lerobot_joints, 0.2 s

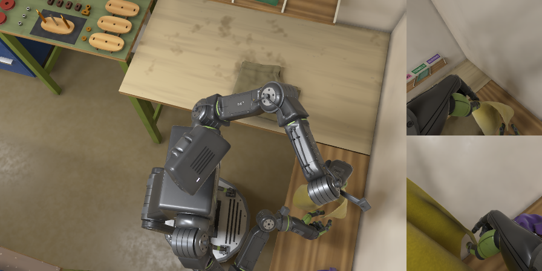R joints 25 27 -54 126 151 75 -43, 499 -59 237, 73 61 -31, 65 -76 5, 11, tips 15 29 124, 16 67 125, 6 43 74, -10 40 66, -21 39 60. L joints 137 -1 -106 72 103 -108 131, 485 4 494, 19 -8 -98, -40 -92 0, 0, tips 15 -42 125, 18 -52 126, 6 -45 63, -10 -43 56, -22 -42 51. Torso joints 476. Base. Camera 182 -315 1642, -11 35 -93, 99 13 -7
{"right_j1.pos": 24.5, "right_j2.pos": 27.3, "right_j3.pos": -54.0, "right_j4.pos": 126.4, "right_j5.pos": 150.9, "right_j6.pos": 74.6, "right_j7.pos": -42.8, "right_grip.pos": 12, "right_thumb_x.pos": 15.3, "right_thumb_y.pos": 28.7, "right_thumb_z.pos": 124.2, "right_index_x.pos": 15.5, "right_index_y.pos": 66.6, "right_index_z.pos": 125.3, "right_middle_x.pos": 6.4, "right_middle_y.pos": 43.3, "right_middle_z.pos": 73.9, "right_ring_x.pos": -9.6, "right_ring_y.pos": 40.5, "right_ring_z.pos": 66.1, "right_little_x.pos": -21.4, "right_little_y.pos": 39.1, "right_little_z.pos": 59.6, "left_j1.pos": 136.5, "left_j2.pos": -1.0, "left_j3.pos": -106.4, "left_j4.pos": 72.0, "left_j5.pos": 103.5, "left_j6.pos": -108.3, "left_j7.pos": 130.8, "left_grip.pos": 0, "left_thumb_x.pos": 14.5, "left_thumb_y.pos": -41.8, "left_thumb_z.pos": 124.5, "left_index_x.pos": 17.6, "left_index_y.pos": -52.2, "left_index_z.pos": 125.9, "left_middle_x.pos": 6.4, "left_middle_y.pos": -44.8, "left_middle_z.pos": 62.7, "left_ring_x.pos": -10.0, "left_ring_y.pos": -43.3, "left_ring_z.pos": 55.8, "left_little_x.pos": -21.7, "left_little_y.pos": -41.7, "left_little_z.pos": 50.7, "t1.pos": 475.8, "forward.pos": 0.0, "left.pos": 0.0, "turn_left.pos": 0.0}

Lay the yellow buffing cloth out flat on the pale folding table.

{"right_j1.pos": 24.5, "right_j2.pos": 27.3, "right_j3.pos": -54.0, "right_j4.pos": 126.4, "right_j5.pos": 150.9, "right_j6.pos": 74.6, "right_j7.pos": -42.8, "right_grip.pos": 7, "right_thumb_x.pos": 15.3, "right_thumb_y.pos": 31.6, "right_thumb_z.pos": 124.2, "right_index_x.pos": 15.5, "right_index_y.pos": 62.6, "right_index_z.pos": 125.3, "right_middle_x.pos": 5.8, "right_middle_y.pos": 43.5, "right_middle_z.pos": 74.2, "right_ring_x.pos": -10.1, "right_ring_y.pos": 40.5, "right_ring_z.pos": 65.9, "right_little_x.pos": -21.2, "right_little_y.pos": 38.8, "right_little_z.pos": 59.7, "left_j1.pos": 136.5, "left_j2.pos": -1.1, "left_j3.pos": -106.4, "left_j4.pos": 71.9, "left_j5.pos": 103.5, "left_j6.pos": -108.3, "left_j7.pos": 130.8, "left_grip.pos": 0, "left_thumb_x.pos": 16.1, "left_thumb_y.pos": -54.9, "left_thumb_z.pos": 119.5, "left_index_x.pos": 19.2, "left_index_y.pos": -37.8, "left_index_z.pos": 120.2, "left_middle_x.pos": 6.4, "left_middle_y.pos": -44.5, "left_middle_z.pos": 63.4, "left_ring_x.pos": -10.2, "left_ring_y.pos": -43.0, "left_ring_z.pos": 55.7, "left_little_x.pos": -21.2, "left_little_y.pos": -41.5, "left_little_z.pos": 51.0, "t1.pos": 475.8, "forward.pos": 0.0, "left.pos": 0.0, "turn_left.pos": 0.0}
